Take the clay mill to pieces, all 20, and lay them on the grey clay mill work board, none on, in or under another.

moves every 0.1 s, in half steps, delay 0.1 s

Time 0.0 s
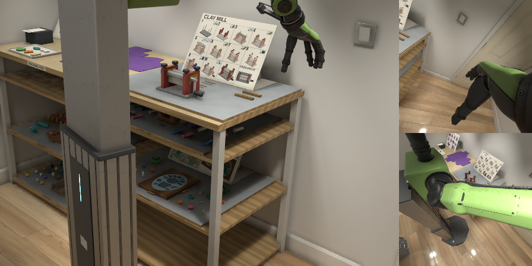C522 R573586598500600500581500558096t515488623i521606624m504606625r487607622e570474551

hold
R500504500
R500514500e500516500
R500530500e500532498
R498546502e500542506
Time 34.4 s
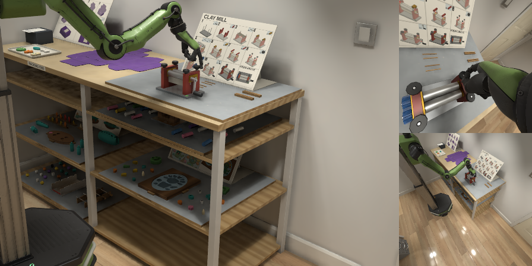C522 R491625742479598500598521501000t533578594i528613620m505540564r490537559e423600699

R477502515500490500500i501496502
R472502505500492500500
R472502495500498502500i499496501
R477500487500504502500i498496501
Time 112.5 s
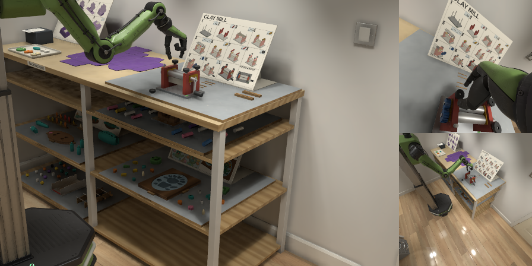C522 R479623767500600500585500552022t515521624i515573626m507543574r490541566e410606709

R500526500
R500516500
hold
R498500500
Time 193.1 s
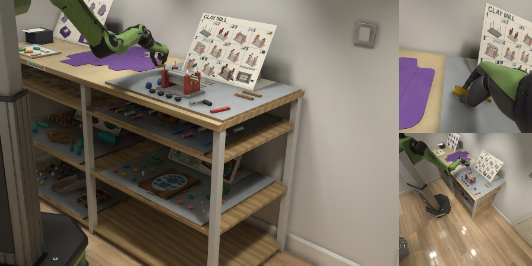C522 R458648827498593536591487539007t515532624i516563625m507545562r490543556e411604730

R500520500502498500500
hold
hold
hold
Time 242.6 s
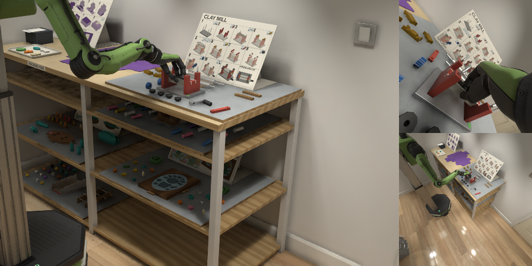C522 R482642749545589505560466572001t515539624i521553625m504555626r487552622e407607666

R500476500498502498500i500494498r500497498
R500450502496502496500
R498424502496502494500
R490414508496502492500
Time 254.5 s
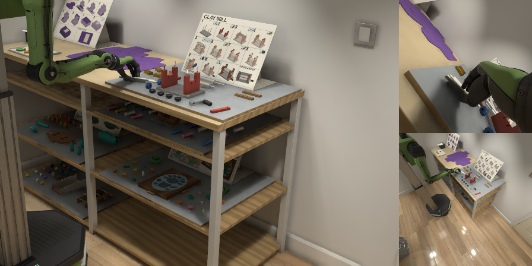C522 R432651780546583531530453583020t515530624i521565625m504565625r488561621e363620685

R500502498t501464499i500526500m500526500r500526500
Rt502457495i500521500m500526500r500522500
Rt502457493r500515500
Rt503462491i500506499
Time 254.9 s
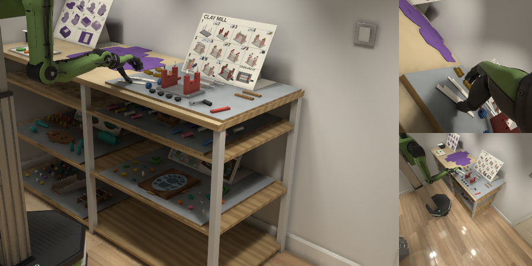C522 R432649782547582532529452582071t514512625i521599626m504597626r488598622e363620685

Rt505464489
Rt506465489
Rt506467488
Rt507467488
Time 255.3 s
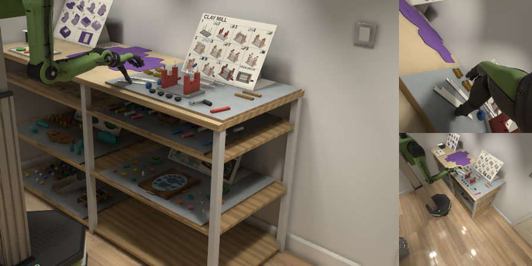C522 R433648782547582532529451582087t513502626i521604625m504605626r488605622e364620686

Rt507467487
Rt505467487
Rt503467486
Rt503466485
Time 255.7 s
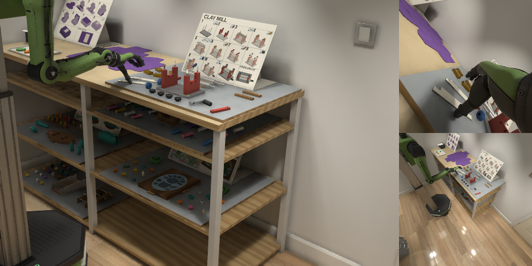C522 R433648782547582532529452583091t513499626i521604625m504605626r488605622e364620686

Rt505467484
Rt506469485
Rt507471485
R495526486
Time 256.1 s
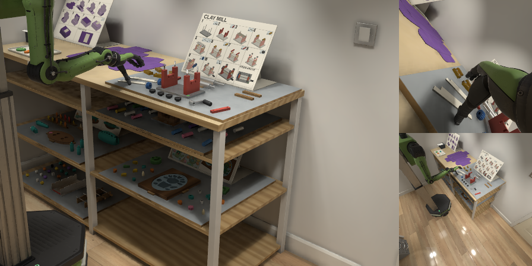C522 R433648782547583531529452583096t510490623i521604625m504605626r488605622e364620686

R493526482
R491522478t507475488
R489514476t508480490
R489498478t510484493
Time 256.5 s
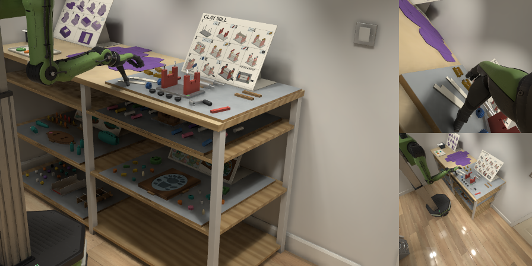C522 R432648780546583530529453583096t509480619i521604625m504605626r488605622e364620684

R491476484t510487494
R496440494t508497499
R498410500502500500500t500507504
R498394502500500500500t496514506
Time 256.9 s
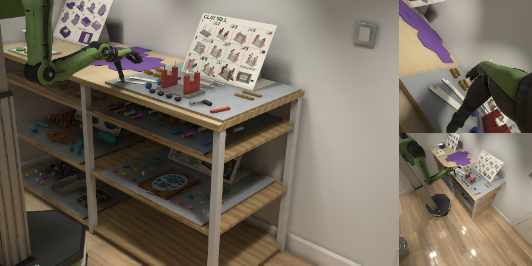C522 R431640777546584530530453583096t520472616i521604625m504605626r488605622e362620682

R500388500t495514506
R502388500t497510504
R504388500
R522404493494502498500
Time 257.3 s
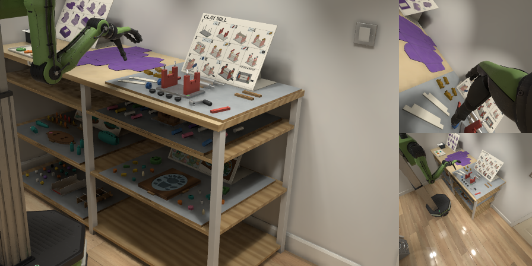C522 R431616777546584530530454583096t515488623i521604625m504605626r488605622e366620687

R555434481482506497500
R587466472472514499500
R602488465468520503500
R608496463468526507500
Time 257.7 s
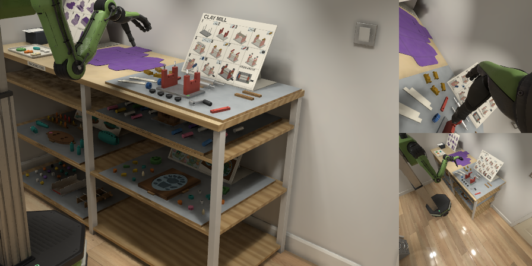C522 R444604773548587515535465587096t515489623i521604625m504605626r488605622e385618694

R608498463471532513500
R606502465473538519500
R606512465475542525500
R585536470481534523500
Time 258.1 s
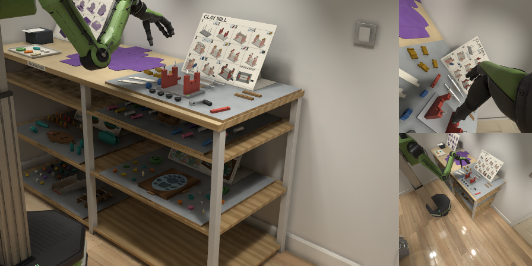C522 R465605764537592485559489580096t515489623i521604625m504605626r488605622e408609698

R547572482491518514500
R516588491
R500576496502500502500
R498548498
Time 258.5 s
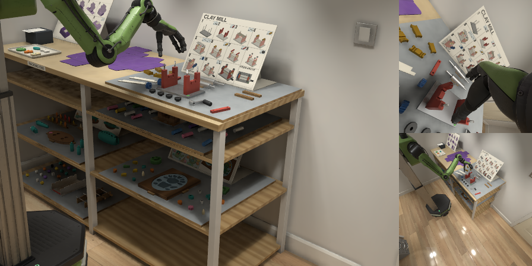C522 R474619760526593475569500573096t515489623i521604625m504605626r488605622e413606699

R498524500
hold
R498500502
hold
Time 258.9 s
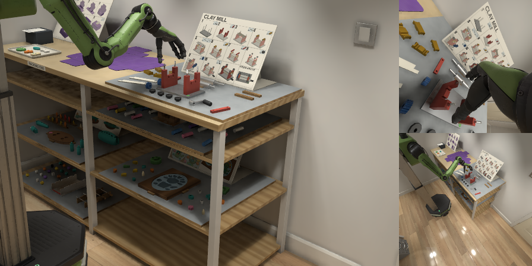C522 R474624760526594476569500573096t515489623i521604625m504605626r488605622e411608697

R500512502500498500500
R500536502500498502500
R500554500
R500554500502500502500
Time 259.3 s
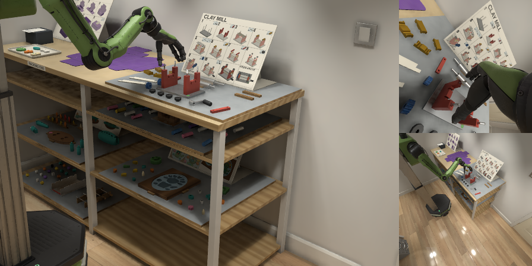C522 R474628761525594476568500573096t515489623i521604625m504605626r488605622e410608696

R500540500
R500520498
hold
hold
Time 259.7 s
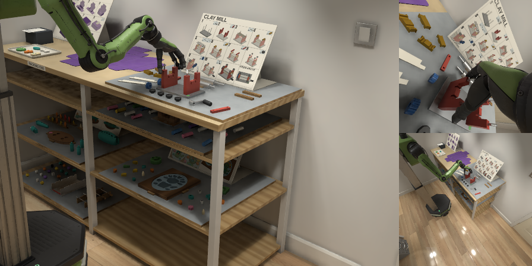C522 R474635760524594477568500573096t515489623i521604625m504605626r488605622e408610695

hold
Rt500508501i500490501m500492500r500491500
Ri500488501m500489500r500488500
Ri500495500m500490500r500495500
Rt500504500i500503500r500496500
Ri500498501m500501500r500496500
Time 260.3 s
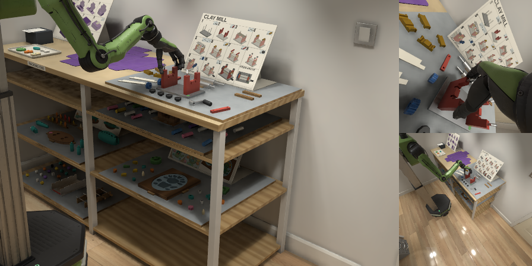C522 R474635760524594477568500573084t515497624i521596625m504595626r488595622e408610694

Rt500511502i500492501m500499500
Rt500519502i500487501m500497500
Rt500521501i500488501m500496500
R498490502i499487501m500496500r500499500
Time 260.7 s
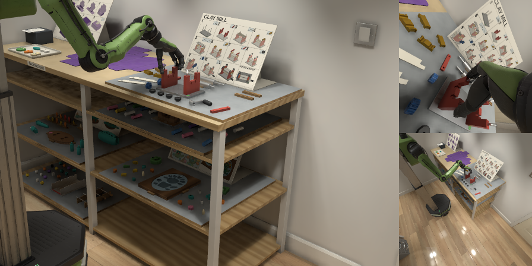C522 R474635760524594477568500573080t515500625i521596626m504593626r488592622e408610694

R498474502t502518500i499485501
R500450504500500498500r500499500
R500430504498500496500
R498418504496500496500
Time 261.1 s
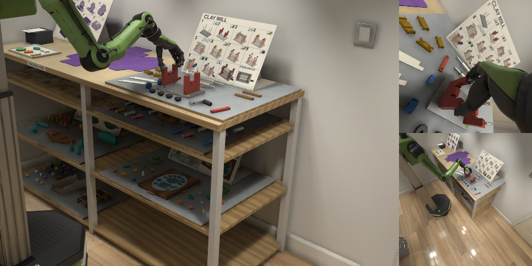C522 R474630760525594477568500573076t515501625i521597625m505589626r488591622e409609695

R498412502496500496500
R500408502
R500404502498500496500
R516422491496506498500
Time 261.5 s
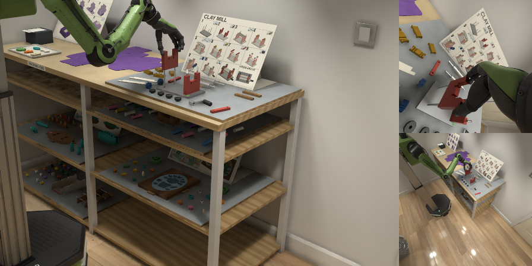C522 R474613761527593475568500573076t515501625i522597625m505589626r488591622e415605700

R547454472492514500500
R576486450488524501500t502515500
R591506440488528503500
R593514438490530502500t502514501i498486501m500501500
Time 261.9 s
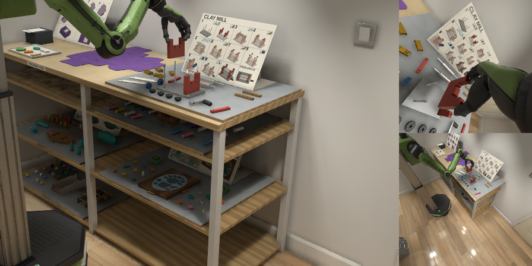C522 R482602755525591467575504566076t515502625i522597625m505589626r488591622e423598703

R593514438494530502500t501513501i498487501
R593514440496530502500t500511501i499489501m500502500
R593514438498530502500t500513501i500487502m500501500
R593514436502528500500t500517500i500485501m500499499
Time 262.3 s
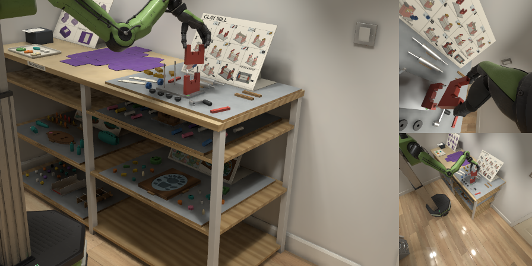C522 R502606742513590458587509548077t516501625i521597625m505590626r488591622e432590699

R595514436506526496500
R593518436508524494500t500519500i499483501m500498500r500498500
R589524438512522491500t500517500
R574544449512518491500t500514500i499485501
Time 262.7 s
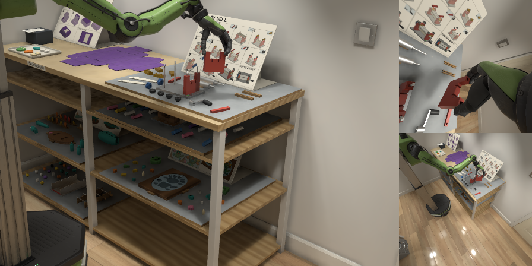C522 R522610728505591459595508530076t516502625i521597625m505589625r488590622e439581698

R552570464512510491500t501512500i499486501m500501500
R529594479510502494500t501510500i499487501
R512600493508496496500t501508500i499489501m500502500
R500588502506494498500t501506501i499491501m500503500
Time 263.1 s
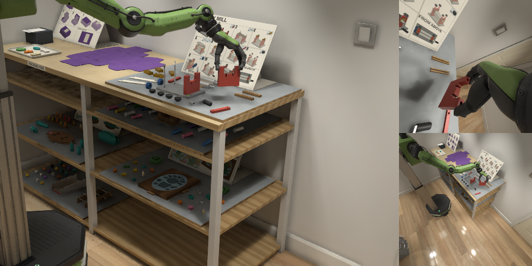C522 R534623720506594465598502522077t516501625i521597625m505589625r488589622e441577699

R496564504504494498500t500504501i499493501
R498536502502494498500t500503501i500494501
Rt500507501i500493501
Rt500514501i500490501m500498500
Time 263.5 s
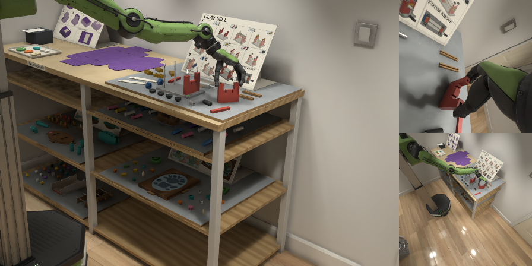C522 R534638720508594468597501525080t516498625i521596625m505592625r488589622e440578701

Rt501522500i499487501m500496500
Rt501522500i499486501
Ri499484501m500497500r500499500
Rt501514500i499485501m499500500
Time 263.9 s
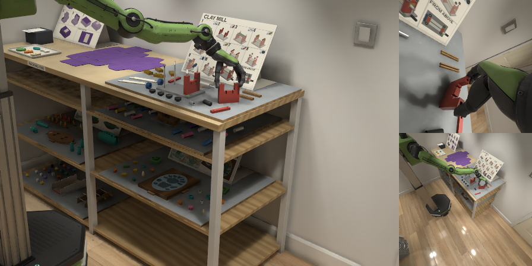C522 R534638720508594468597500526076t515502625i521597625m505589625r488589622e440578701

R500500500t501509500i500488501m500502500
Rt501506500i500489501m500503500
Rt501505500i500491501m500503500
R498500498t500504501i499493501
Rt500504501m500502500
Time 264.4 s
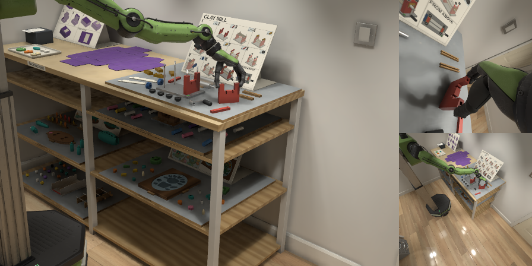C522 R534638720508594468597500526078t516500624i521596625m504591625r488588622e440578701

Rt500503501i500496501m500501500
Rt500501500i500499500m500499500
R500500500t501500500i501501500m500499500r500501500
Rt501498500i500502500m500502500r500503500
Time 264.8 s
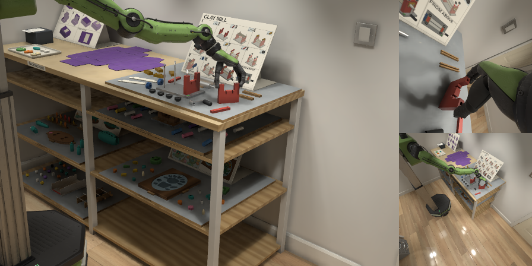C522 R534638720508594468597500526080t515499625i521597625m504592625r488588622e440578701

Rt501497500i500503500m500504500r500504500
Rt500496500i500504500m500505500r500505500
Rt500492499i500508499m500511500r500514500
Ri500504500m500510500r500513500
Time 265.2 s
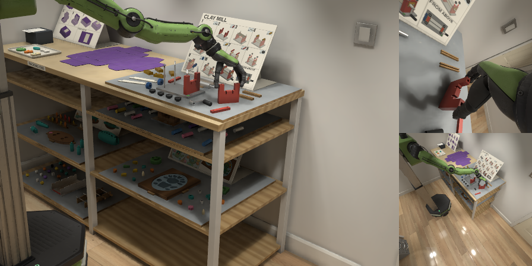C522 R534638720508594468597500526087t516495624i521601625m504595625r488592622e440578701

Rt500496499
hold
hold
hold
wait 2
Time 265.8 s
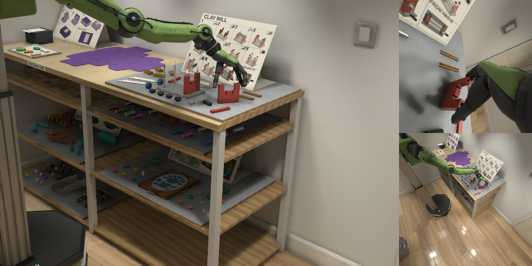C522 R534638720508594468597500526096t516489623i521605625m504605625r488605622e440578701

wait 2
R500496500
R498480500498502500500
R496462502496502498500
R481454513490494500500
R459456526484486503500
